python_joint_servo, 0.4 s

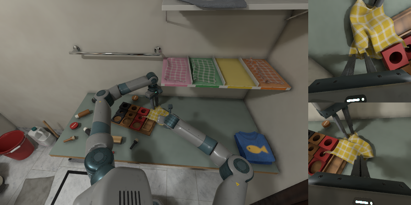R joints 85 -11 -87 90 57 -64 65, 540 358 41, 33 56 -76, 70 -69 -21, 2. L joints 80 68 -72 87 90 -96 -63, 592 527 14, 0 -9 -100, -99 -13 1, 33. Torso joints 498. Base. Camera 107 -87 834, 44 56 -71, 77 -63 -3
right.servo_j([1.491, -0.195, -1.524, 1.567, 0.995, -1.112, 1.142])
right.gripper.move(0.002)
left.servo_j([1.395, 1.178, -1.261, 1.521, 1.575, -1.679, -1.101])
left.gripper.move(0.033)
torso.move(0.498)
base.move(0.000, 0.000, 0.000)

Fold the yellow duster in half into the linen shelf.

right.servo_j([1.491, -0.196, -1.524, 1.565, 0.997, -1.112, 1.140])
right.gripper.move(0.001)
left.servo_j([1.387, 1.192, -1.260, 1.547, 1.574, -1.667, -1.090])
left.gripper.move(0.019)
